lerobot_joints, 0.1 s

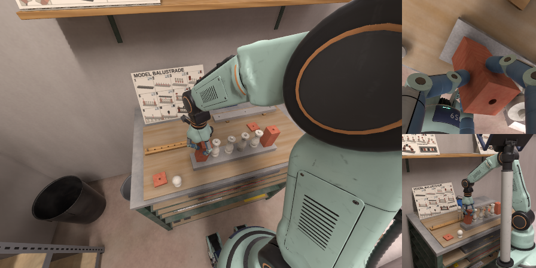R joints -17 10 115 -4 48 108, 389 112 138, 0 -2 -100, 2 -100 2, 32, tips 0 -7 143, 30 13 146, -29 13 146. Torso joints 280. Base. Head -14 50. Camera 47 191 646, 62 -16 -77, -24 -97 0
{"j1.pos": -16.6, "j2.pos": 9.7, "j3.pos": 115.1, "j4.pos": -4.2, "j5.pos": 48.1, "j6.pos": 108.3, "grip.pos": 22, "thumb_x.pos": 0.0, "thumb_y.pos": -7.4, "thumb_z.pos": 142.7, "index_x.pos": 29.6, "index_y.pos": 13.3, "index_z.pos": 146.5, "middle_x.pos": -29.2, "middle_y.pos": 13.0, "middle_z.pos": 146.1, "t1.pos": 280.0, "forward.pos": 0.0, "left.pos": 0.0, "turn_left.pos": 0.0, "pan.pos": -14.0, "tilt.pos": 49.9}

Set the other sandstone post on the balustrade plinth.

{"j1.pos": -19.1, "j2.pos": 10.4, "j3.pos": 114.2, "j4.pos": -8.3, "j5.pos": 49.8, "j6.pos": 113.3, "grip.pos": 12, "thumb_x.pos": 0.0, "thumb_y.pos": -4.4, "thumb_z.pos": 141.3, "index_x.pos": 13.5, "index_y.pos": 8.9, "index_z.pos": 140.9, "middle_x.pos": -13.4, "middle_y.pos": 8.9, "middle_z.pos": 140.3, "t1.pos": 280.1, "forward.pos": 0.2, "left.pos": 0.0, "turn_left.pos": 0.0, "pan.pos": -14.0, "tilt.pos": 50.0}
